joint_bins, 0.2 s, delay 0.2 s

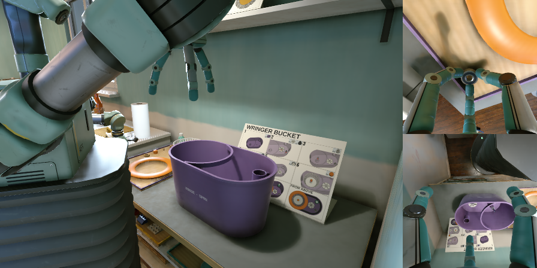R joints 124 31 -77 105 -106 140 120, 361 -127 1280, 0 0 -100, 0 100 0, 142, tips 0 -82 147, 71 41 147, -71 41 147. L joints 114 130 -125 112 -140 97 -99, 115 595 827, 0 0 -100, 54 -84 0, 28, tips 0 21 146, 19 -11 146, -19 -12 146. Torso joints 398. Base. Camera 269 -629 1332, 23 93 -29, 97 -25 -1

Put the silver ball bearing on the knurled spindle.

127 128 128 129 128 127 129 255 128 128 128 128 128 128 128 128 128 125 120 144 146 129 148 141 24 128 128 128 128 128 128 127 128 129 130 128 128 128
